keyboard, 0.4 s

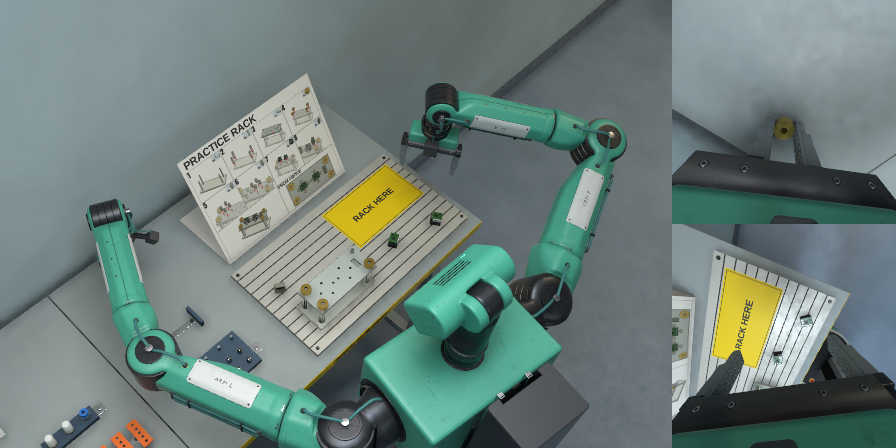R 282 1422 1173, -1 100 0, 97 1 -24, 110. L -443 1604 972, 1 100 -1, -25 -1 -97, 24. Base. Camera 1616, 4 82 57, 100 -4 0

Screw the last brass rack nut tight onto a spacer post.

L> d2 r83 x24
